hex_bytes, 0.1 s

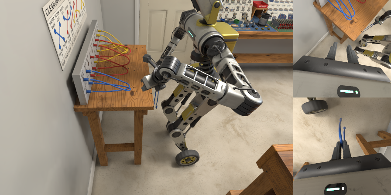R 150 1058 1302, 0 100 3, -99 0 -16, 7. L 28 525 622, -32 83 47, 83 0 56, 31. Base. Camera 1590, 3 69 73, 100 -4 0

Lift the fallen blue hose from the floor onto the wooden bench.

7FA7FE7F4800800800FFF8028017FB800800800B89800800800
